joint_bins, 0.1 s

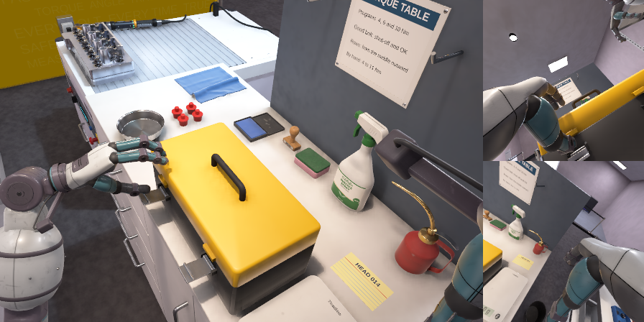R joints 153 16 -64 97 -95 114 -101, 593 98 420, 0 0 -100, 100 0 0, 119, tips 21 -13 152, 30 130 154, 6 130 155. L joints 29 36 72 116 102 -69 -33, 465 661 171, 86 -22 -47, -45 12 -88, 77, tips 21 -10 153, 30 -107 154, 6 -107 154. Torso joints 330. Camera 310 100 736, 43 60 -68, 84 -54 6

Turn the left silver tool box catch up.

128 128 128 128 128 128 128 255 128 128 128 128 128 128 128 128 128 129 120 135 128 136 125 121 166 128 128 128 128 128 128 128 128 128 128
